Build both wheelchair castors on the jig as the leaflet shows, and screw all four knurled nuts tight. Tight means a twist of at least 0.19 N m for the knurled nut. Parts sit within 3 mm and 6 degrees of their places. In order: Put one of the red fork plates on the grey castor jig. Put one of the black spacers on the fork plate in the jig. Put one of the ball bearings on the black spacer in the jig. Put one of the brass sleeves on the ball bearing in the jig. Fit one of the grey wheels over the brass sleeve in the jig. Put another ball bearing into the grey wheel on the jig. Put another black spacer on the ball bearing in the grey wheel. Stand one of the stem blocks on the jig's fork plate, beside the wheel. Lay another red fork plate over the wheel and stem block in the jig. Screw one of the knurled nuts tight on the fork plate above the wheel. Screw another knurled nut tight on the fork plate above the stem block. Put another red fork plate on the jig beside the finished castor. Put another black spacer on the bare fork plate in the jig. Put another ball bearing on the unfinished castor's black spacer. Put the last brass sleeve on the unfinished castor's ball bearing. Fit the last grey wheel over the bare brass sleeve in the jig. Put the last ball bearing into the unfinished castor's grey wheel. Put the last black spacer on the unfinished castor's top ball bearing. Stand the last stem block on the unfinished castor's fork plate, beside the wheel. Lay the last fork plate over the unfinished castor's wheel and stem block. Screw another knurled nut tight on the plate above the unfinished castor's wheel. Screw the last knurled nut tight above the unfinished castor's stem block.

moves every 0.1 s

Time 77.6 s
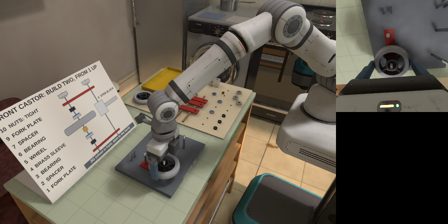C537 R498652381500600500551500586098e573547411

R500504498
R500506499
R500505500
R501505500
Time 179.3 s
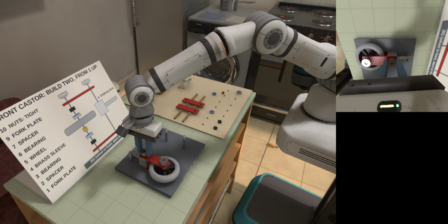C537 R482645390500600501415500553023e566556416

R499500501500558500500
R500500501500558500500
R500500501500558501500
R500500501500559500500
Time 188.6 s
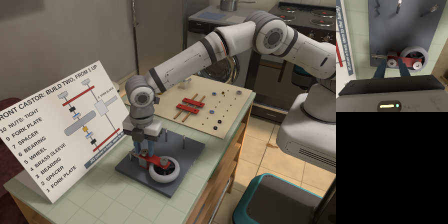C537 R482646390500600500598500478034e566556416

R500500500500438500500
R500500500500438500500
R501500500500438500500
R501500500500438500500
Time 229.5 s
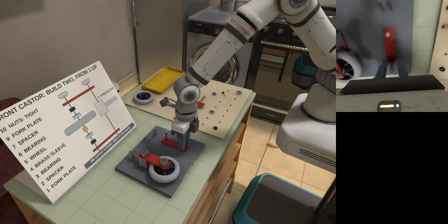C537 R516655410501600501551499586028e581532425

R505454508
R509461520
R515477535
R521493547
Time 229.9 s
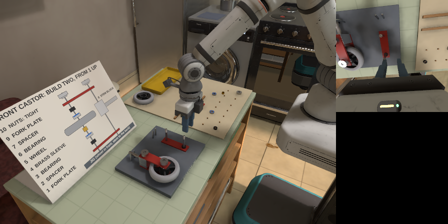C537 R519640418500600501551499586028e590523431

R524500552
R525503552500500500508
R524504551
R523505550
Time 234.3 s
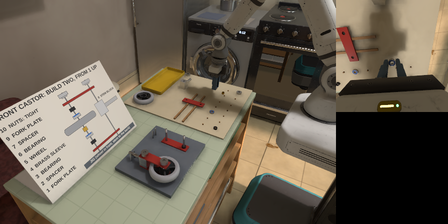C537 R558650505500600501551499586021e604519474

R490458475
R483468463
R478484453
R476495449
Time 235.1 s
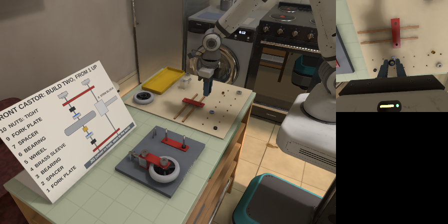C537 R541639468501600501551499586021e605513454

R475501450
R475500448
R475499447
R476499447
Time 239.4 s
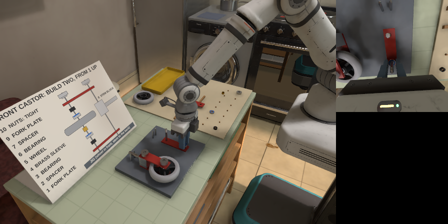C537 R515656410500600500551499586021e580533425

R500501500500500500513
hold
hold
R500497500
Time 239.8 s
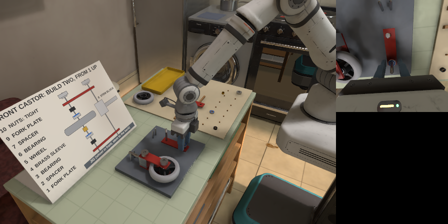C537 R515657410500600500551499586034e580533425

R500483499
R501466499
R505456507500502500500
R510459517500504500500
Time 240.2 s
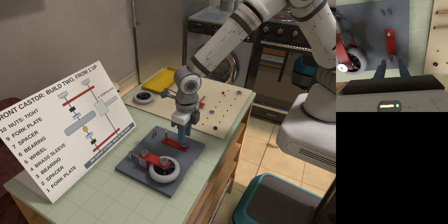C537 R516646411500600500552499586034e586527427

R519473532500506500500
R526489542500507500493
R530501550500508500500
R529506553500508499500
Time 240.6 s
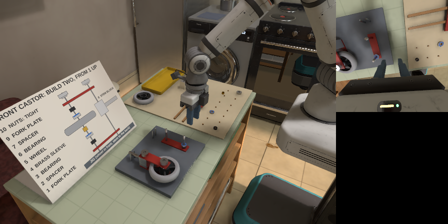C537 R525639427500600500560500580034e595519435

R528507553500508499500
R526507552501508500500
R526506551501509500500
R527505551501509500500
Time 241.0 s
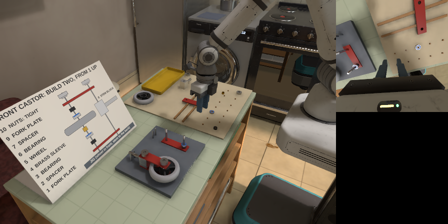C537 R536642448500600500569500573027e600515445

R529505552500508499500
R530505552500508500500
R530506552501509500500
R529506551501509500500
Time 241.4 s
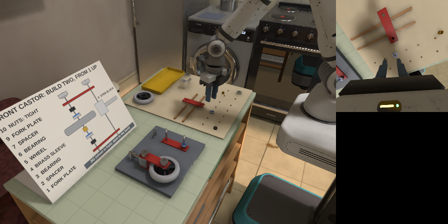C537 R548644469500600500577500564027e605513454

R529505551501508499500
R528504551501508499500
R528504551501509500500
R527506549500508500500
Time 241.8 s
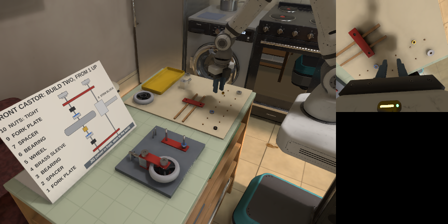C537 R559646490500600500584500554027e609513464

R523508544500506500500
R519510537
R513509527501501499500
R509506517
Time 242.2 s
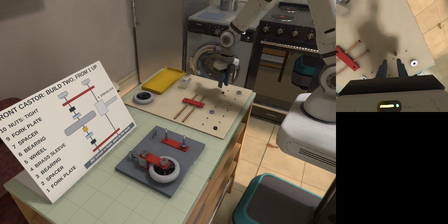C537 R567650506500600499587500549027e610515473

R504503508
hold
hold
R500500500
hold
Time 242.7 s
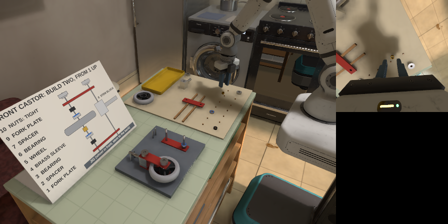C537 R568651508501600500587499549027e610516474

hold
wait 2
R501504500
R501512499
R501519499
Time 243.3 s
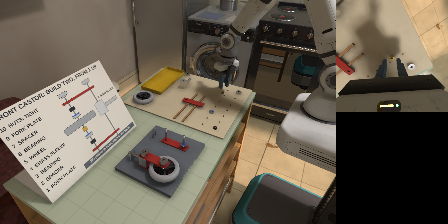C537 R568654508501600500587499549027e609517475

R501521499
R501518500
R501514500
R500509500500500501473
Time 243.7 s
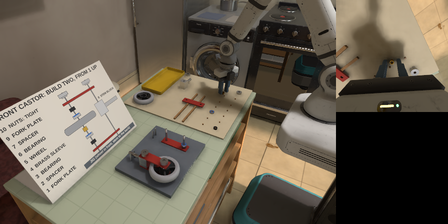C537 R569661507501600500587499549027e605521479

R500505500
hold
hold
hold
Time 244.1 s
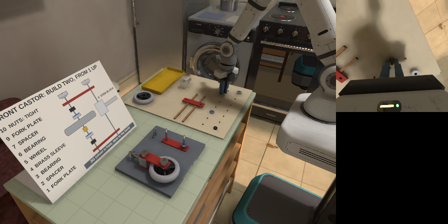C537 R569662508500600500587500549012e604521480

hold
hold
hold
R501488500
R500474500500498500500
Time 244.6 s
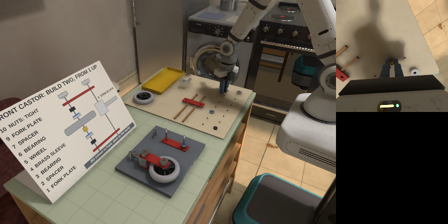C537 R569659508500600500587500549012e605521479

R499460496500496500500
R495454489500494500500
R487457476500492500500
R480465465500491499500
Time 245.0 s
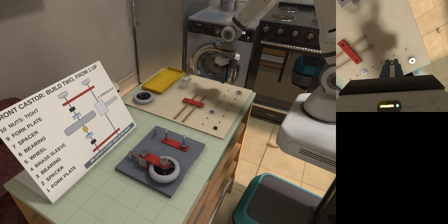C537 R566642501500600500582500557012e614512469

R476481458500492499500
R474494455500493500500
R474501453499493500500
R474502452499493500500
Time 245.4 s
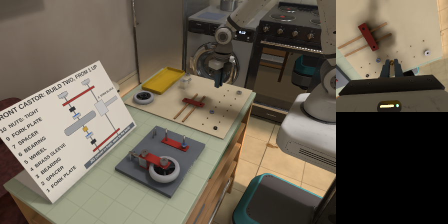C537 R555638483501600501575499566012e613510459

R473501453499493500500
R472501453499493501500
R472501453499494501500
R475502453500494500500
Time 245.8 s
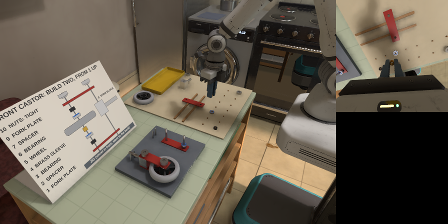C537 R544639463501600501569499572012e607512452

R475501452500493500500
R474500451499493500500
R473501450499493501500
R472501451499494501500
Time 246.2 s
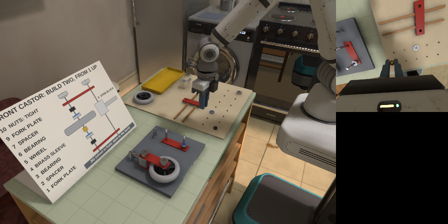C537 R534639443500600501561499579012e601515443

R473500451500494500500
R472499452500493500500
R473500454499493500500
R474502456499494500500
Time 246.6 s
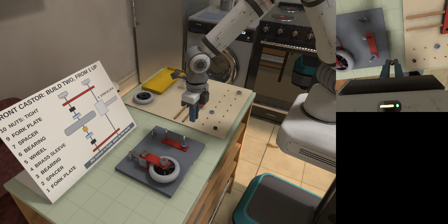C537 R523639424501600501554499584012e594519435

R476505460499496501500
R480507465500497501500
R486507474
R490505484
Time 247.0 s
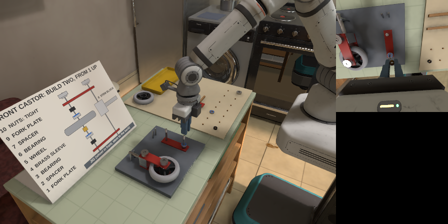C537 R516642411500600501551499586012e588525427

R495502492
hold
hold
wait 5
R501501501
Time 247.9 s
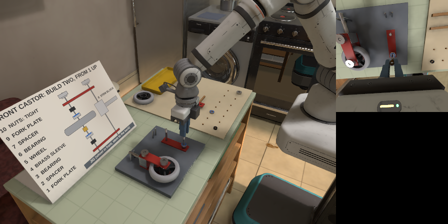C537 R515642410500600501551499586012e587526426

R501502502
R501504502
R501504501
R501505501
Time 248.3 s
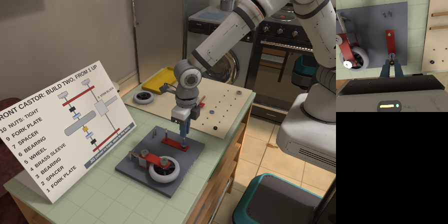C537 R516643410500600501551499586012e586527427

R500505500
R500505500
R500505500
R501504500
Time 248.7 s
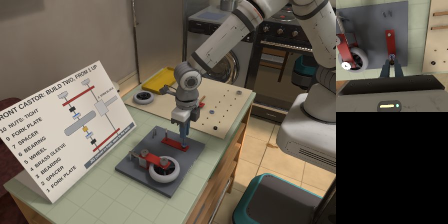C537 R515645410500600501551500586012e586527426

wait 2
R501500500
hold
R501504500
R501510500
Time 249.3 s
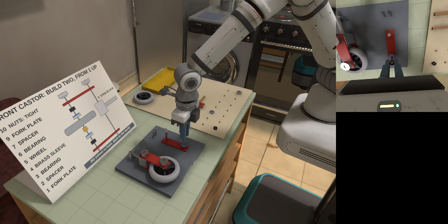C537 R515646410500600501551500586012e585528426

R501515500
R501518500
R501517500
R501514500
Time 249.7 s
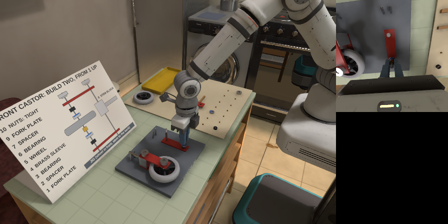C537 R515653410500600501551499586012e582531426

R501508500
hold
hold
hold
R501500500500500499514
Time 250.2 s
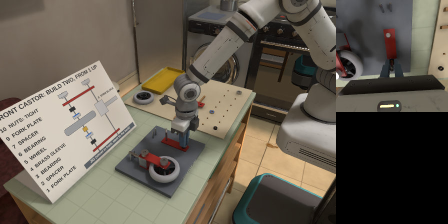C537 R515655410500600501551499586012e581532425

R501500500500500499513
hold
hold
hold
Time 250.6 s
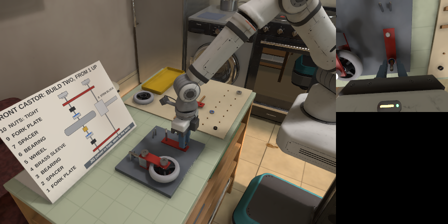C537 R516655410501600501551499586025e581532425

hold
R500492500
R500477501
R498466506500501501500
R493463515500503501500
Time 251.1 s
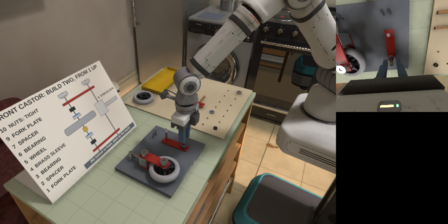C537 R515647411500600501551499586025e585528427

R487472528500505500500
R480485540500506499500
R474495548500507499500
R470500551500508500500
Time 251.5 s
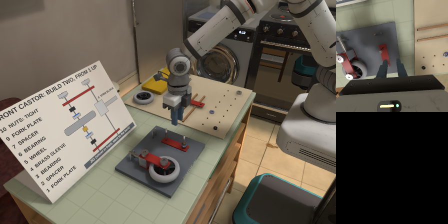C537 R508639426501600500558499581025e584528434

R470502551500508500540
R471503550500508500540
R473506549500508500540
R474508549501508501540
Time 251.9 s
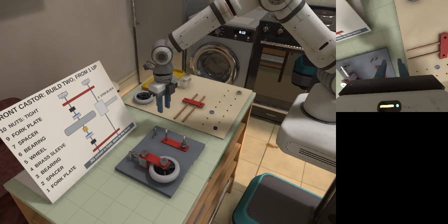C537 R496641446501600500567499574035e576536444

R476508548501508501540
R477507548500508501540
R476507547500508500540
R474507547500508500540
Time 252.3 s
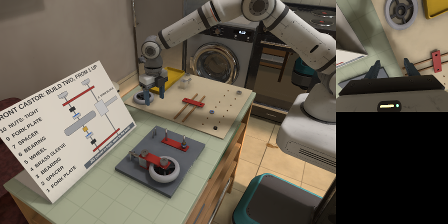C537 R486644466501600500575500566071e569546454

R473507547501508500539
R473507547501508501500
R477508545500507501500
R481510539
